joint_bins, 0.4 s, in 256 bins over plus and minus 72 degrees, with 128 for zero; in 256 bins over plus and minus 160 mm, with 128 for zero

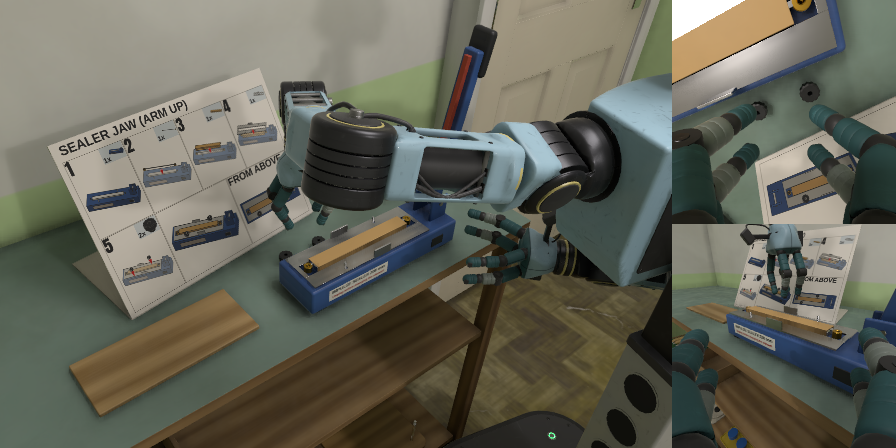R joints -28 11 -66 118 -67 -9 135, 205 196 93, 56 83 -2, 83 -56 1, 112, tips 19 -66 131, 19 66 131, -19 66 131, -19 -66 131. L joints 18 106 -30 115 -80 70 98, 375 442 105, 6 -2 -100, 15 99 -1, 40, tips 19 27 132, 19 -29 132, -19 -29 132, -19 28 131. Torso joints 652. Base. Camera -430 750 757, 71 -33 -62, -39 -92 4

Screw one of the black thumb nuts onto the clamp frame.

128 128 128 128 128 128 128 255 128 128 128 128 128 128 128 128 128 128 128 128 121 117 136 116 120 137 144 72 128 127 127 128 128 127 128 129 128 128 127 128 128 128 128 128
